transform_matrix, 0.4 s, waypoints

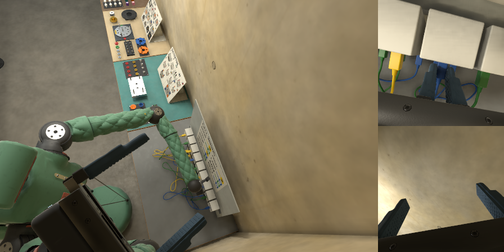R 635 -122 2211, 77 64 0, 59 -72 -36, 110. L 866 94 994, 32 11 -94, 30 -96 -1, 15. Base. Camera 636 -172 2463, 9 45 -89, 100 -1 10
right matrix: 0.231 0.594 0.771 0.635 -0.279 -0.718 0.637 -0.122 0.932 -0.363 0.000 2.211; gripper: 0.110
left matrix: 0.899 0.295 0.324 0.866 0.276 -0.955 0.106 0.094 0.341 -0.005 -0.940 0.994; gripper: 0.015
base: 0.000 0.000 0.000

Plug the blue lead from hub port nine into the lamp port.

right matrix: 0.231 0.594 0.771 0.635 -0.279 -0.718 0.637 -0.122 0.932 -0.362 0.000 2.211
left matrix: 0.900 0.295 0.322 0.862 0.276 -0.956 0.104 0.092 0.339 -0.005 -0.941 1.002; gripper: 0.031
